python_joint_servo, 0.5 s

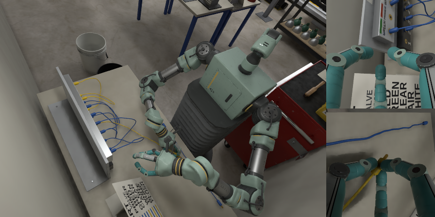R joints 45 19 -62 102 109 -81 36, 364 101 49, -29 72 -63, 69 62 39, 9, tips 0 -14 146, 7 4 144, -12 9 146. L joints 68 39 -50 104 93 -68 90, 614 76 295, 52 -69 -50, -85 -41 -32, 26, tips 0 21 147, 18 -10 146, -18 -11 147. Torso joints 362. Base. Camera 787 238 1018, -44 -35 -83, -81 55 20
right.servo_j([0.790, 0.336, -1.091, 1.788, 1.901, -1.418, 0.630])
right.gripper.move(0.009)
right.move_thumb(0.000, -0.014, 0.146)
right.move_index(0.007, 0.004, 0.144)
right.move_middle(-0.012, 0.009, 0.146)
left.servo_j([1.182, 0.681, -0.875, 1.822, 1.626, -1.189, 1.572])
left.gripper.move(0.026)
left.move_thumb(0.000, 0.021, 0.147)
left.move_index(0.018, -0.010, 0.146)
left.move_middle(-0.018, -0.011, 0.147)
torso.move(0.362)
base.move(0.000, 0.000, 0.000)

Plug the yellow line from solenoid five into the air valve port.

right.servo_j([0.815, 0.344, -1.090, 1.808, 1.921, -1.423, 0.657])
right.gripper.move(0.006)
right.move_thumb(0.000, -0.012, 0.145)
right.move_index(0.008, 0.005, 0.144)
right.move_middle(-0.010, 0.005, 0.145)
left.gripper.move(0.027)
left.move_thumb(0.000, 0.022, 0.147)
left.move_index(0.018, -0.011, 0.146)
left.move_middle(-0.019, -0.011, 0.147)
